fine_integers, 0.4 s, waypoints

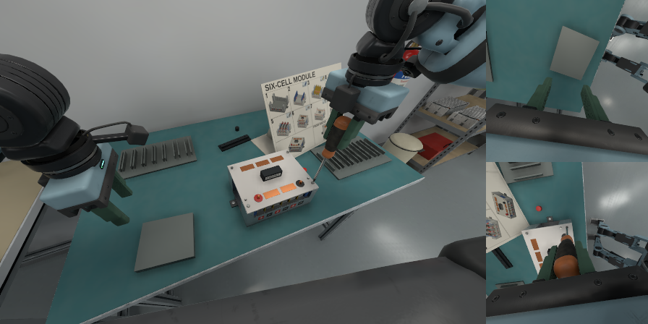R 428 -253 257, -1 -2 -100, -96 -29 1, 29. L 372 195 193, -1 0 -100, -98 -21 1, 52. Base. Head -9 47. Camera 186 -12 478, 67 -10 -73, -15 -99 0
42774,-25310,25702,25025,-18616,127,2890,37158,19454,19268,24376,-19748,-135,5234,0,0,0,-1514,8207

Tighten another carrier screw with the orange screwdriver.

42761,-25269,24592,23253,-20791,84,0,37143,19464,19233,24375,-19747,-135,5234,-2,10,2,-1514,8206
